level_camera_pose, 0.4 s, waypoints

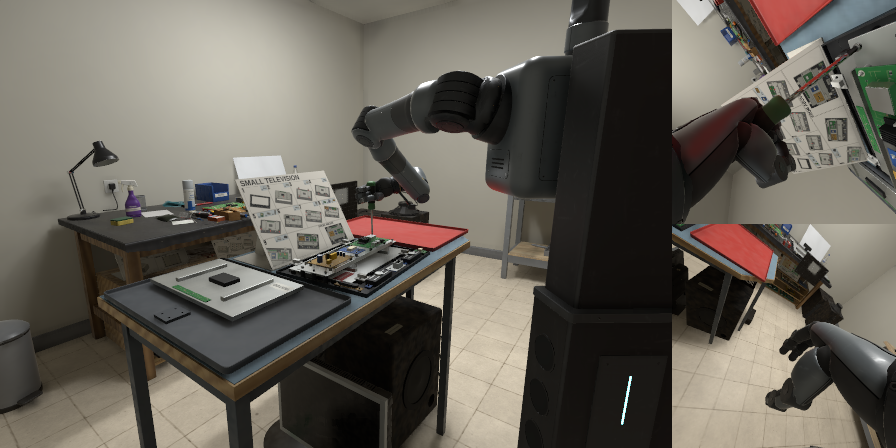R 984 186 1140, 0 100 0, -53 0 85, 63, tips 16 7 123, 27 86 125, 6 86 125, -16 86 121. L 67 195 1243, -80 16 -58, 55 -19 -81, 0, tips 23 -35 95, 24 -40 68, 6 -39 65, -13 -37 59. Base. Camera 370, 0 22 98, 100 1 0
R746546535500600500447500585063t500500500i500500500m500500500r500500500 L517549561420516442555481419000t500500500i500500500m500500500r500500500 B500500500

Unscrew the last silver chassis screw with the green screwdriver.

R746547535500600500447500585062t500501500i500499500m500501500 L520549557442515420578480440000t500499499i500500498m500499494r500499499
